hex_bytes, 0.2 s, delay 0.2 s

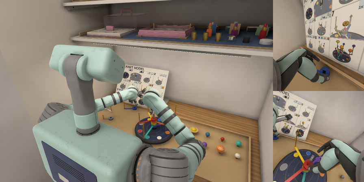R 75 575 810, -23 93 27, 78 1 63, 32, tips 13 9 104, 13 69 105, 5 36 62. L -57 683 1068, 28 94 20, 60 -1 -80, 34, tips 13 -8 105, 13 -71 106, 5 -37 62. Base. Camera 737, -3 48 88, 100 6 0

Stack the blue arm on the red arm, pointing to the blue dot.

8128057CE8008008009BE800800800800800800800800800800800800800800800943800800800800800800800800800800800800
